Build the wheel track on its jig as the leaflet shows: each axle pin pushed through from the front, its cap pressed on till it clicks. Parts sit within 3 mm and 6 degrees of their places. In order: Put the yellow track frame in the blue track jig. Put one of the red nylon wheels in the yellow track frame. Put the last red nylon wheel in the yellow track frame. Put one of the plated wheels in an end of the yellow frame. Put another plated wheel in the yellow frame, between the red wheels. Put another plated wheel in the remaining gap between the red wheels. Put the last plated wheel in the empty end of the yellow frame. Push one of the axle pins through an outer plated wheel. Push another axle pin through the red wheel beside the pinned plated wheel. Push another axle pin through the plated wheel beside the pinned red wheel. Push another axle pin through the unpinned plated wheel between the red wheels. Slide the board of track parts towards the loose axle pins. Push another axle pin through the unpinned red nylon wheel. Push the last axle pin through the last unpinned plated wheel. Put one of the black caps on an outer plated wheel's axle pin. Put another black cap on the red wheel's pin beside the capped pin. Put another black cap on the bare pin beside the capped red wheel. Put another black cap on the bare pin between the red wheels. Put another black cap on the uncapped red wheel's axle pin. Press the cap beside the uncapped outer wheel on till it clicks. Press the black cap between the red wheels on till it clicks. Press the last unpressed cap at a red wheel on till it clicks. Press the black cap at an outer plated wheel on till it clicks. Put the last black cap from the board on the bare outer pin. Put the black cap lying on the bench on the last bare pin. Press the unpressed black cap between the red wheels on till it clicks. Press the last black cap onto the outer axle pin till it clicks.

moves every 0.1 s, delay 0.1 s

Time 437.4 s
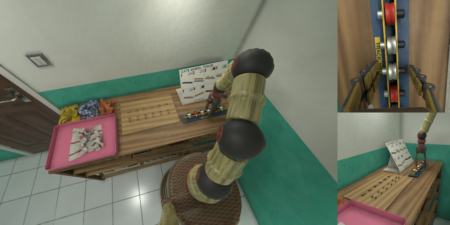C558 R582721388500600499475501597056e564566330

hold
hold
hold
hold
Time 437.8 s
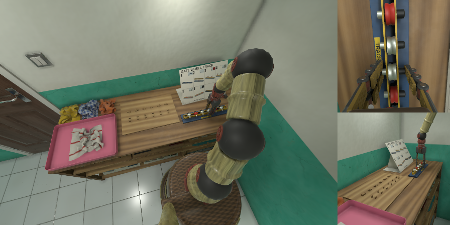C558 R582721388500600499475501597047e564566330

hold
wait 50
R499499499501500500521
hold
hold
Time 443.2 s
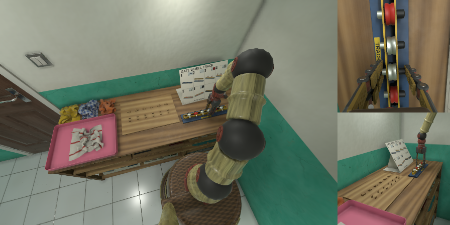C558 R582721388500600500475500597047e564566330

hold
hold
hold
hold
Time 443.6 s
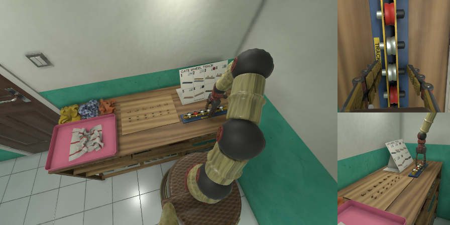C558 R582722388500600500475500597068e564566330

hold
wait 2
R503498500
R508498501
R514498502
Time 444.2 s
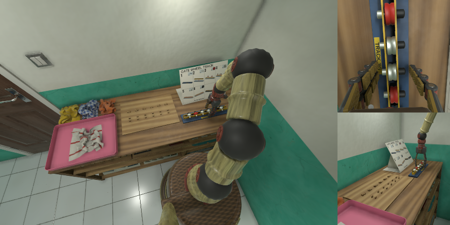C558 R583721389500600500475500597068e565567330

R518498503
R523498505
R527497506
R528497506500500499500
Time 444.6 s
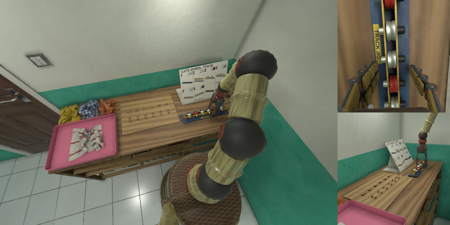C558 R592722391500600500475500597068e571569331

R526498505
R523498504
R520498504
R516497504
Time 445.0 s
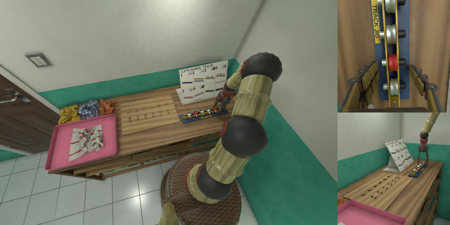C558 R603721393500600500475500597068e576571332

R513498502
R510498502
R506499501
R502498500
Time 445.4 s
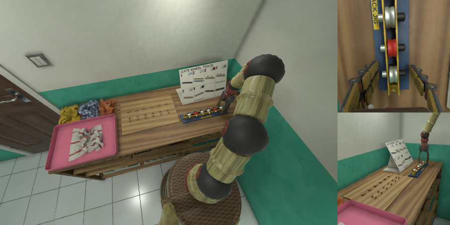C558 R608721395500600500475500597068e578573332

R500498499
hold
hold
R500498500500500500489
R500498500500500500471
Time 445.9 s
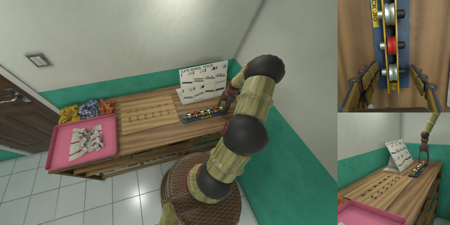C558 R609721395501600500475500597068e578573332

hold
hold
hold
R500498499
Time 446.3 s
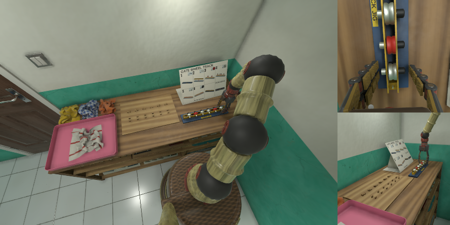C558 R609721395501600500475500597061e578573332

hold
hold
hold
hold
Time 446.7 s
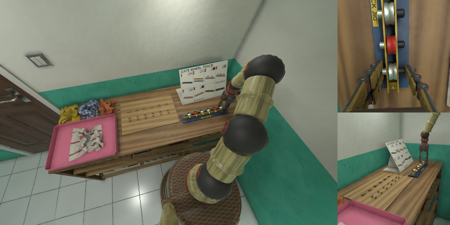C558 R609721395500600500475500597048e578573332

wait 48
R499498499500500500521
hold
hold
hold
hold
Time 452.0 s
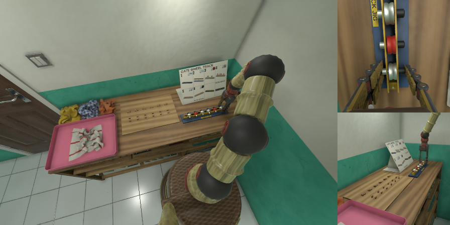C558 R609721395500600500475501597051e578573332

hold
hold
hold
hold
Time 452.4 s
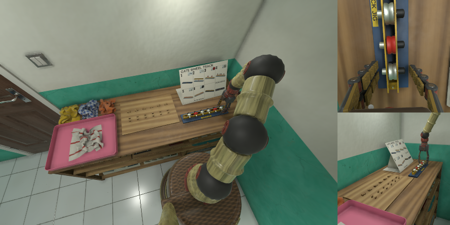C558 R609721395500600500475501597069e578573332

hold
R500495499
R500491499500500500505
R500486499
R499482499
R499476499
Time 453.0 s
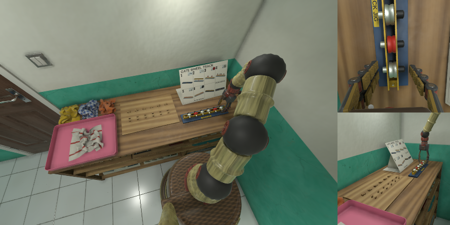C558 R609718395500600499475501597069e577570330

R499472499500500500510
R498468497
R498465496500500500506
R498464495
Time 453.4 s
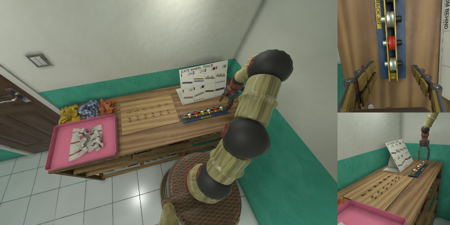C558 R609705395500600500475500597079e575562325

R497465494500500500507
R497468495
R497471495500500500504
R498475495
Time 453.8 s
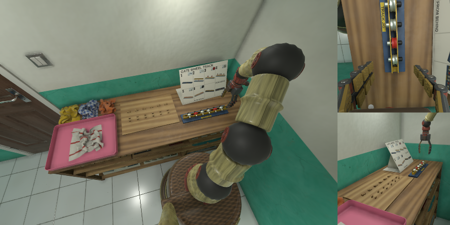C558 R608691393501600500475500597090e572555319

R498478495
R498481496
R498484496499500500503
R499488497
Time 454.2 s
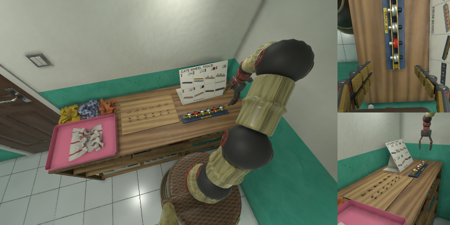C558 R607683392501600500475500597093e570551315

R499491498
R499495498
hold
hold
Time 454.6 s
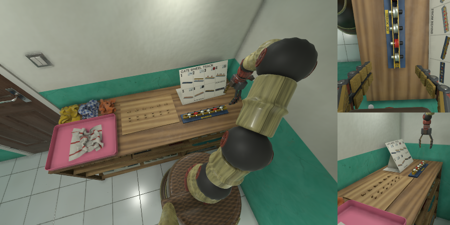C558 R607680391501600500475501597095e569550314

hold
hold
hold
hold
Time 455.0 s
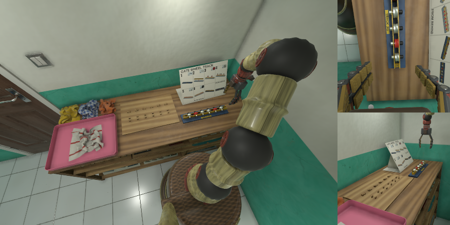C558 R607680391501600499475501597095e569550314

hold
hold
hold
hold
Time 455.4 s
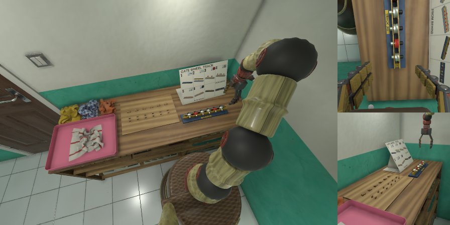C558 R607680391501600499475501597095e569550314

done
